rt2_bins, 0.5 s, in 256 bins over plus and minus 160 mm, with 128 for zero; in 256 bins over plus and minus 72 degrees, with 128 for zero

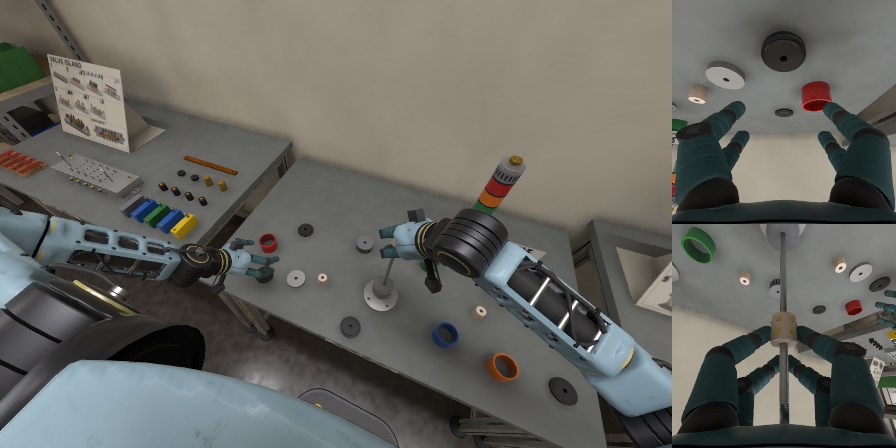R 462 46 273, 47 42 -78, -67 75 0, 19, tips 19 -17 130, 19 18 130, -19 5 130, -19 -5 130. L 380 384 96, 66 -12 -74, 17 98 0, 80, tips 18 49 131, 19 -48 131, -19 -48 131, -19 48 131. Base. Camera 122 33 710, 57 26 -78, 41 -91 0

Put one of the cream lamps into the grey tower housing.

0 128 127 118 128 128 128 247 128 128 128 128 128 128 128 128 128 128 128 128 128 128 128 128 128 128 70 128 128 128 128 128 128 128 128 128 128 128 128 128 128 128
